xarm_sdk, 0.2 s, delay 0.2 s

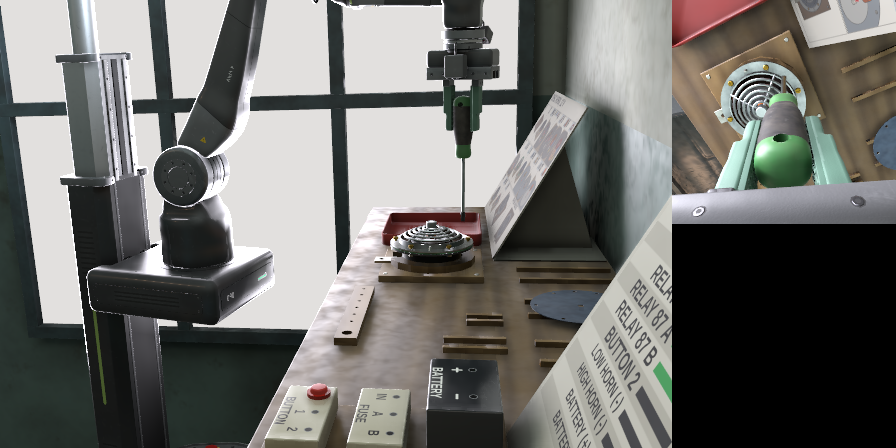R 608 -6 244, 0 0 -100, 99 -11 0, 31. Base. Camera 893 -1253 378, -38 90 -23, 93 38 -4
arm.set_servo_cartesian([607.7, -6.1, 244.2, -180.0, 0.1, 83.6])
arm.set_gripper_position(243)
base.move(0.0, 0.0, 0.0)

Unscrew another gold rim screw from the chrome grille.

arm.set_servo_cartesian([587.5, 8.5, 242.6, -180.1, 0.2, 36.0])
arm.set_gripper_position(165)
base.move(0.1, -0.1, 0.0)
